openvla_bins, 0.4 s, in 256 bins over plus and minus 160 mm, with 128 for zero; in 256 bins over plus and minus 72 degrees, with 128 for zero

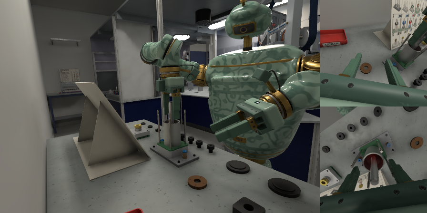R 38 23 574, 4 98 17, 32 15 -94, 71. L 141 60 411, -87 45 19, 12 -18 98, 57. Base. Camera 1125, -5 -98 -18

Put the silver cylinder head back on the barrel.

110 75 139 128 128 128 231 128 128 128 128 128 128 131 128 128 128
